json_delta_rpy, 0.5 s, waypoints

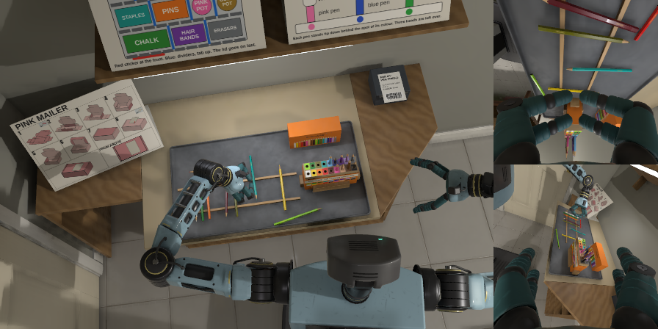R 356 -180 318, 15 88 -45, 87 10 49, 112, tips 19 -66 131, 19 66 131, -19 66 131, -19 -66 131. L 418 313 117, 15 -43 -89, 95 31 1, 7, tips 19 12 109, 19 -12 109, -19 -12 109, -19 12 109. Base. Camera -169 115 1729, 38 12 -92, 6 -99 -10

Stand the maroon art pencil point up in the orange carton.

{"right": {"position": {"x": 0.1, "y": -0.1, "z": 0.0}, "index": {"index_x": 0.0, "index_y": -0.1, "index_z": 0.1}, "middle": {"middle_x": 0.0, "middle_y": 0.4, "middle_z": -0.2}, "ring": {"ring_x": 0.0, "ring_y": -0.3, "ring_z": -0.6}}, "left": {"position": {"x": -19.9, "y": 60.7, "z": -43.8}, "rotation": {"roll": 17.8, "pitch": 13.3, "yaw": 50.1}, "thumb": {"thumb_x": 0.0, "thumb_y": -0.4, "thumb_z": -0.1}, "index": {"index_x": 0.0, "index_y": 0.3, "index_z": -0.2}, "middle": {"middle_x": 0.0, "middle_y": 0.5, "middle_z": -0.1}, "ring": {"ring_x": 0.0, "ring_y": -0.7, "ring_z": -0.1}}, "base": {"forward": 0.0, "left": -0.1, "turn_left": 0.0}}
